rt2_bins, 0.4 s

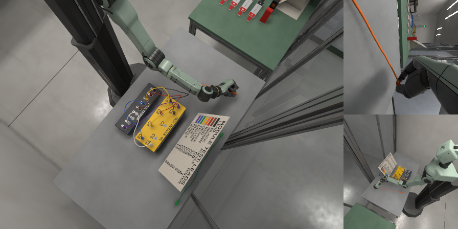R 769 -52 59, 76 -5 -65, 12 99 7, 0, tips 18 47 148, 24 73 151, 8 53 77, -14 51 68. Base. Camera 518 -562 1289, -6 21 -98, 96 29 0

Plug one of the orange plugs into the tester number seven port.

0 115 147 189 142 153 103 255 129 131 126 129 126 127 128 128 127 128 130 127 128 128 128
